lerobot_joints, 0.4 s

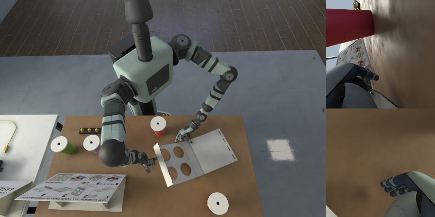R joints 116 30 -16 128 -25 11 74, 329 -241 74, 35 78 -52, -20 -47 -86, 81, tips 13 -5 104, 18 89 104, 3 90 105, -11 90 102. L joints 74 24 39 99 -21 -7 -174, 352 -38 15, 47 -54 -69, 67 74 -12, 61, tips 11 11 103, 12 -89 104, 6 -36 62, -9 -34 55. Torso joints 799. Base. Camera 555 -338 1106, -38 31 -87, 70 72 -5
{"right_j1.pos": 115.5, "right_j2.pos": 30.1, "right_j3.pos": -16.4, "right_j4.pos": 128.0, "right_j5.pos": -24.8, "right_j6.pos": 11.4, "right_j7.pos": 73.9, "right_grip.pos": 100, "right_thumb_x.pos": 13.4, "right_thumb_y.pos": -4.5, "right_thumb_z.pos": 103.9, "right_index_x.pos": 17.5, "right_index_y.pos": 89.1, "right_index_z.pos": 104.2, "right_middle_x.pos": 3.4, "right_middle_y.pos": 90.0, "right_middle_z.pos": 105.3, "right_ring_x.pos": -10.6, "right_ring_y.pos": 90.2, "right_ring_z.pos": 102.1, "left_j1.pos": 74.3, "left_j2.pos": 24.1, "left_j3.pos": 39.0, "left_j4.pos": 98.8, "left_j5.pos": -21.3, "left_j6.pos": -6.9, "left_j7.pos": -173.6, "left_grip.pos": 76, "left_thumb_x.pos": 10.7, "left_thumb_y.pos": 11.3, "left_thumb_z.pos": 102.8, "left_index_x.pos": 12.4, "left_index_y.pos": -88.8, "left_index_z.pos": 103.5, "left_middle_x.pos": 5.7, "left_middle_y.pos": -36.3, "left_middle_z.pos": 62.0, "left_ring_x.pos": -8.5, "left_ring_y.pos": -34.1, "left_ring_z.pos": 55.3, "t1.pos": 799.1, "forward.pos": 0.0, "left.pos": 0.0, "turn_left.pos": 0.0}

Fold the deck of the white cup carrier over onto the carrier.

{"right_j1.pos": 135.5, "right_j2.pos": 8.4, "right_j3.pos": -8.1, "right_j4.pos": 138.1, "right_j5.pos": -12.2, "right_j6.pos": 6.6, "right_j7.pos": 101.4, "right_grip.pos": 100, "right_thumb_x.pos": 13.2, "right_thumb_y.pos": -6.0, "right_thumb_z.pos": 103.3, "right_index_x.pos": 17.5, "right_index_y.pos": 88.8, "right_index_z.pos": 104.6, "right_middle_x.pos": 3.7, "right_middle_y.pos": 90.4, "right_middle_z.pos": 105.5, "right_ring_x.pos": -10.6, "right_ring_y.pos": 89.9, "right_ring_z.pos": 102.2, "left_j1.pos": 73.6, "left_j2.pos": 23.0, "left_j3.pos": 37.5, "left_j4.pos": 96.6, "left_j5.pos": -23.3, "left_j6.pos": -8.8, "left_j7.pos": -171.4, "left_grip.pos": 56, "left_thumb_x.pos": 32.7, "left_thumb_y.pos": 3.0, "left_thumb_z.pos": 103.9, "left_index_x.pos": 12.4, "left_index_y.pos": -88.9, "left_index_z.pos": 103.5, "left_middle_x.pos": 5.7, "left_middle_y.pos": -36.3, "left_middle_z.pos": 62.1, "left_ring_x.pos": -8.5, "left_ring_y.pos": -33.8, "left_ring_z.pos": 54.6, "t1.pos": 798.1, "forward.pos": -0.1, "left.pos": 0.1, "turn_left.pos": 0.0}
